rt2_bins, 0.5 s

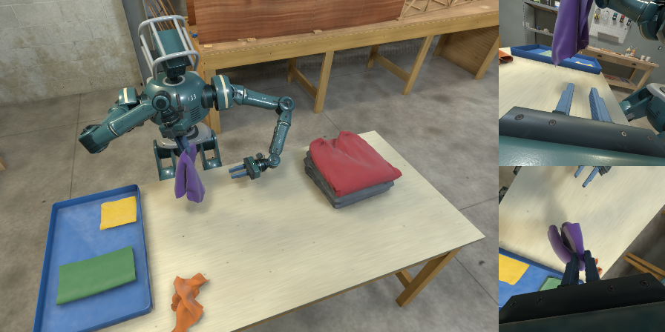R 412 -14 1164, 27 23 -94, 51 79 34, 12. L 357 178 920, 5 -100 -7, -100 -5 0, 30. Base. Camera 1326 -28 1938, -68 20 -70, 29 96 0

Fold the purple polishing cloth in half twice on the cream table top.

0 128 123 136 107 111 191 239 128 128 128 128 128 128 186 128 128 128
